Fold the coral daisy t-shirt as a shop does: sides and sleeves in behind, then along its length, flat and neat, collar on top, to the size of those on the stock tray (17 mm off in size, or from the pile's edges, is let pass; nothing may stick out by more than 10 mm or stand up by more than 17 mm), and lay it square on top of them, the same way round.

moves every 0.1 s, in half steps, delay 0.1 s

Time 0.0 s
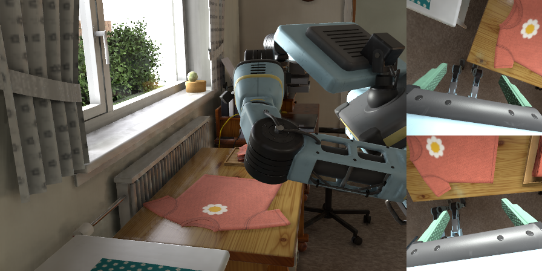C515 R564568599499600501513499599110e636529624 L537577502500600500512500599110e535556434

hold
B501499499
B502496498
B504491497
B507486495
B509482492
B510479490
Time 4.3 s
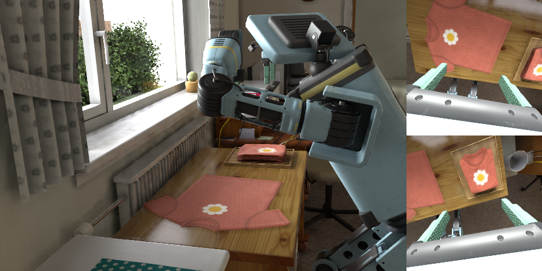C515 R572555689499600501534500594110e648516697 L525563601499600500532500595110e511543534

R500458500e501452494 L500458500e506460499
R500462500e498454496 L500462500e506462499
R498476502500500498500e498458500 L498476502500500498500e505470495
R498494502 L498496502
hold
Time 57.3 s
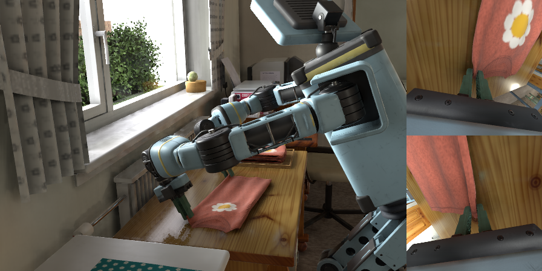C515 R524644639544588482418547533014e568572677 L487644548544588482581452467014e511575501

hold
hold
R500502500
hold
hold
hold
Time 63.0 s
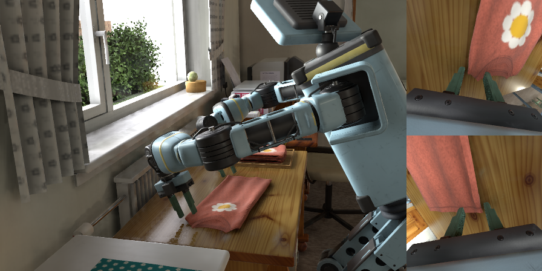C515 R523641640536592485415539535040e570569680 L486641548537592485585460465040e511572497

R500476500506500517505 L498476500506500517505
R502474500506500517500 L500472500506500517500
R502472500506500517505 L502470500506500517505
R508468497506500515500 L508468497506500515500
R513464493506500515505 L515464494506500515505
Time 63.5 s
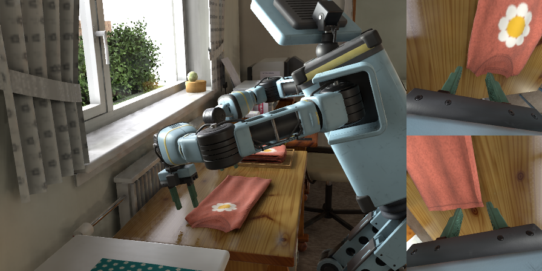C515 R524634640522597491410524536050e573564686 L486634548522597491590476463050e512568489

R517462492506500515500e516470522 L519462492507500513500
R519460494504500515505 L519462492507500513505
R519462494505500513500 L517462492507500513500e510476465
R519464494505500513500 L517462494505500513500
R523468491505500511500 L521470490503500510500
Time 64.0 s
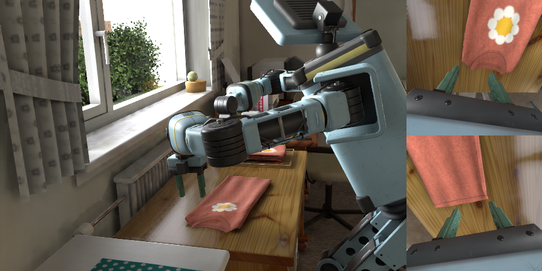C515 R528624638509600496408509537060e578557692 L491624546509600497592490462060e514563478

R527476489503500506500 L527476489503500506500
R527478489502500504500 L530476487503500504500
R527476489502500504500 L530476487502500504500
R529476489503500504500 L527478489502500504500
R527480489503500504500 L525480491502500504500
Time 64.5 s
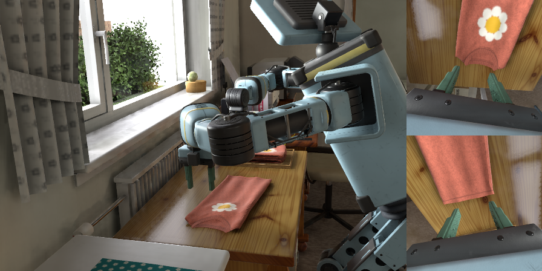C515 R535617635502600499407502538060e582553695 L498617543502600499593497462060e518560470

R517488494 L517486492502500504500
hold
hold
hold
R500500500
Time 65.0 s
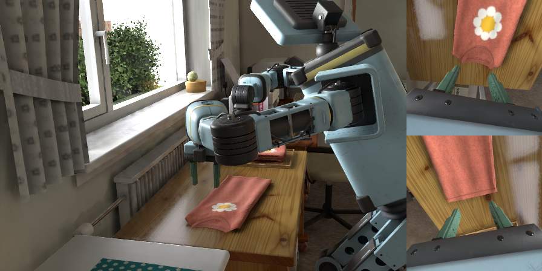C515 R538615634500600500407500538060e583552696 L501614542500600500593500462060e519559467

B500500501
B501500510
B503500526
B505500543
B507501556
B507501563
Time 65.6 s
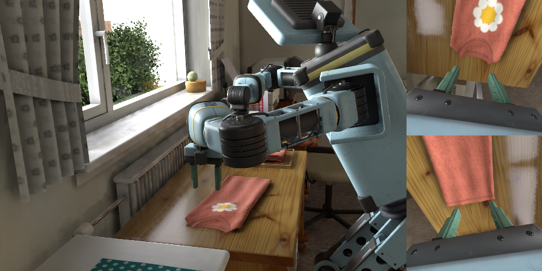C515 R533615628501600500405500531060e573552693 L502614533500600500595500469060e525559460

B507500563
B506500556
B505500543
B503500526
hold
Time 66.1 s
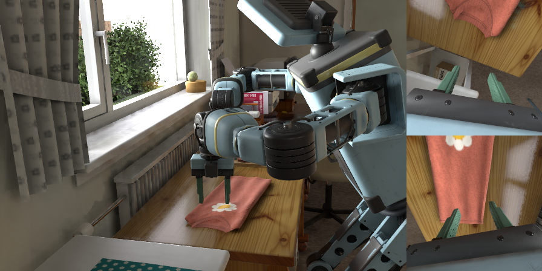C515 R518615607501600501401501510060e543552679 L508615508500600500599500489060e546559442

hold
hold
hold
hold
R498500498500494500500 L505500513500494500500
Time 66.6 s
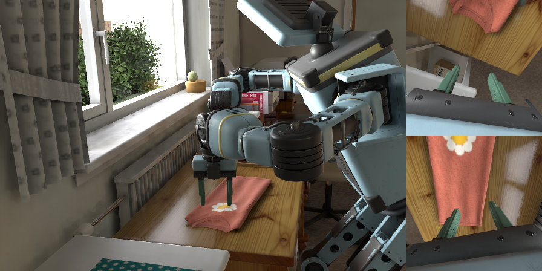C515 R517615606501600500400500509060e541552678 L508615507500600500600500491060e548559441

R497502496500488500500 L511502525500488500500
R495502493500484500500 L514502534500484500500
R495504493500480500500 L514502536500482500500
R495502491498478500500 L517504540502478500500
R495502491498478500500 L519504545502478500500
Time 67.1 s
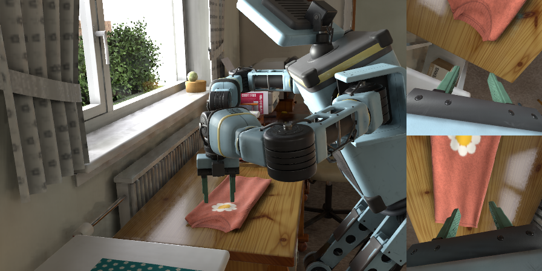C515 R516615604500600501400500498060e540552676 L511615513500600500600500502060e544560444

R493502491500476500500 L521504547500476500500
R491504491500474500500 L520504551500474500500
R491504491498474498500 L522504553500474500500
R493504489498472500500 L522502555500474500500e472506535
R493504489500472500500 L524504555502472500500e471502543
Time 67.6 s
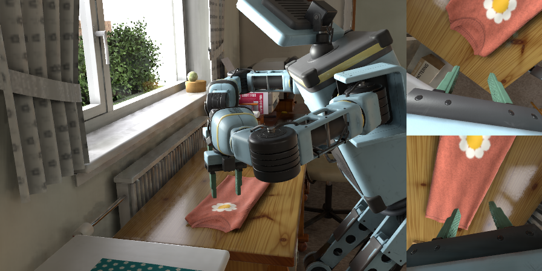C515 R514616602501600500403501475060e539553674 L516616526499600500597501525060e538563452

R491504489500472500500 L523504557502470500500e473508543
R491504489498470500500 L525504559502470500500
R491504489498470500500 L523504559500470500500
R491504489498470500500 L525504559500470500500
R491504489500470500500 L525504559502470500500
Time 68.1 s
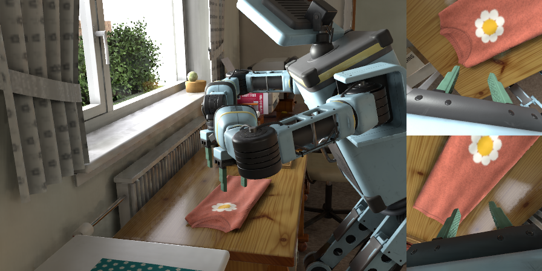C515 R512617599502600499414501449060e537554671 L523617542498600501586501550060e530565465

R491504489500470500500e493496489 L523504559502470500500
R491504489498470500500e492494485 L523504557500470500500
R491504489498472500500 L523504557500470500500
R491504489500472500500 L524504555502472500500
R493502489500472500500 L522504553502474500500
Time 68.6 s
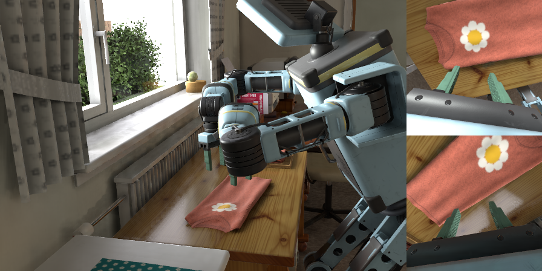C515 R509618596502600499431501428060e535554668 L529618557498600501569501573060e525569481

R493502489498474500500 L520504551502474500500e490504551
R493504491498476500500 L520504549500476500500e492504551
R493504491498478500500 L519502545500478500500
R493504491500480500500 L517502540500478500500
R495502493500480500500 L516502538502480500500
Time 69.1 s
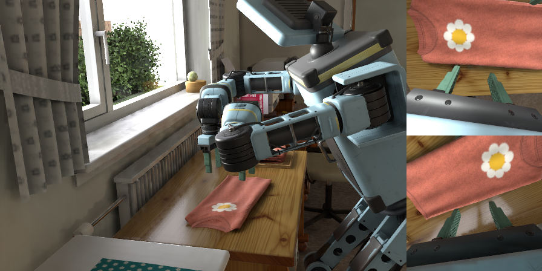C515 R507619593503600499450500413060e534554665 L535619571497600501550500587060e523572495

R495502493500482500500 L514502534502484500500
R495502495500486500500 L511502529500486500500
R498502496500492500500 L506502517500492500500
R500500498
hold
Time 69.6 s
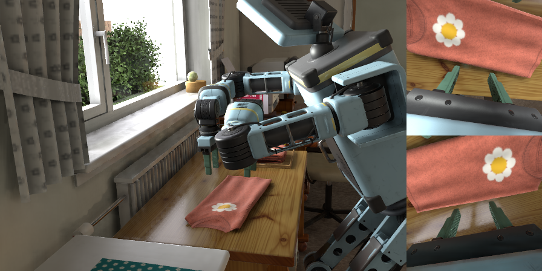C515 R506620592503600499463500407060e533555663 L538620579497600501537500593060e523574504

hold
R500508502 L500510500
R500518502 L500520500
R500528502 L500526500
R500530500 L500528500
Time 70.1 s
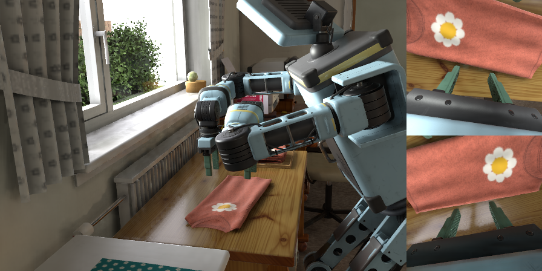C515 R506622592503600499463500407060e533556663 L538622579497600501537500593060e523575504

R500534500500502500500 L500534500
R500536500 L500538500
R500538502500502502500 L500538502500502498500
R500538502e502514500 L500538502
R500538502e500512498 L500538500
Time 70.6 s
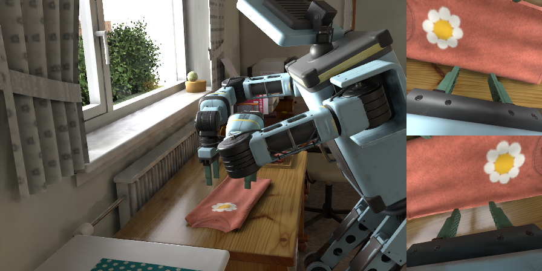C515 R506631592503600499462500407060e533561662 L538631579498600501538500593060e525580503

R500538500 L500536500e504510500
R500534500 L500534500
R500530502500502502500 L500532502500502500500
R502528502 L500528500
R500522502 L500522500
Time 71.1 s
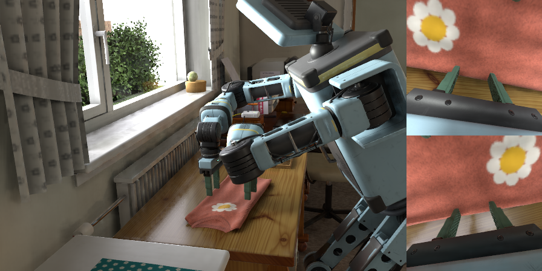C515 R506640592502600499462500408060e533565661 L538641579498600501538500592060e527583503

R500512500 L500512500
hold
hold
hold
R500502500 L500502500
R500504500 L500504500
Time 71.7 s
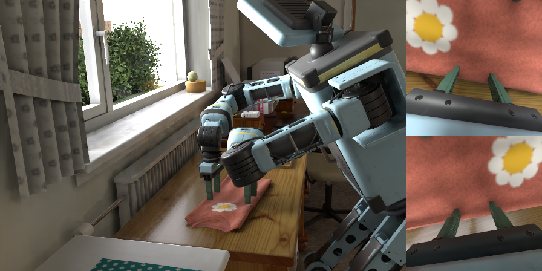C515 R506643593502600499461500408060e534567661 L538644579498600501539500592060e527585503

R500506500 L500508500
R500508500 L500508500
R500508500 L500508500
R500506500 L500506500
R500506500 L500506500
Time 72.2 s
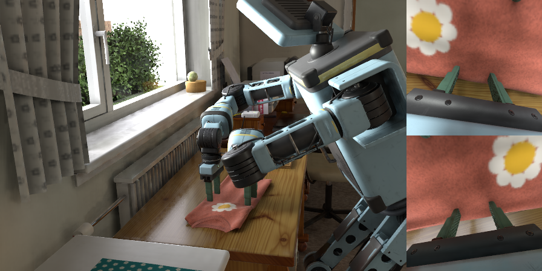C515 R506645593501600499461500408060e534568661 L538645579498600501539500592060e528586503

R500508500 L500506500
L500508500
hold
hold
R500506500
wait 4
R500506500500500500494 L498506500500500500495
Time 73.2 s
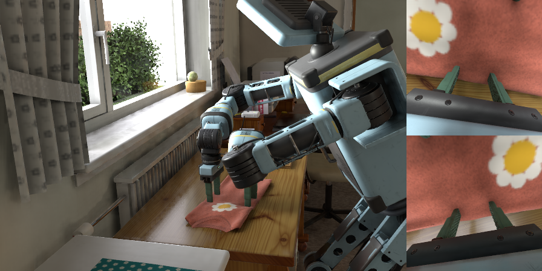C515 R506646593501600499461500408060e534568661 L538646579498600501539500592060e528586503

R500506498 L498506498
R500506498500500498494 L498506496500500500490
R498506498 L498506496500500498496
R498506496500500500497 L498508496500500498497
R498506496 L497506496
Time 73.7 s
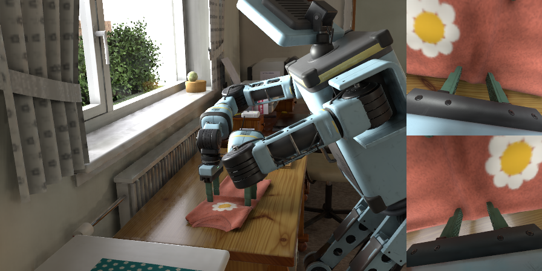C515 R506646592502600499461500408049e533568660 L538646579498600501539500592051e528586503

R498506496500500500497 L497506494500500500494
R498506496
R498506496500500500496 L498508496500500500497
R498506496 L497508494
R498506496498500498496 L497506494500500500496
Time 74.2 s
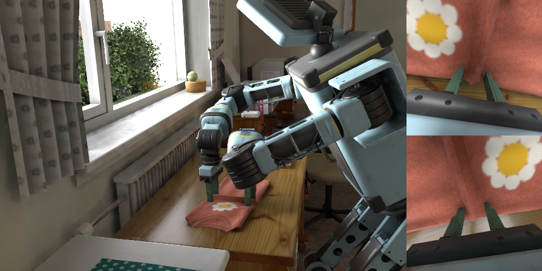C515 R505646591501600499461500408042e533568659 L538646578498600501539500592042e528586502

L497506494
R498506496500500500496 L497508494500500500497
hold
R498506496500500500497 L497506494500498500496
R498506496 L497508494
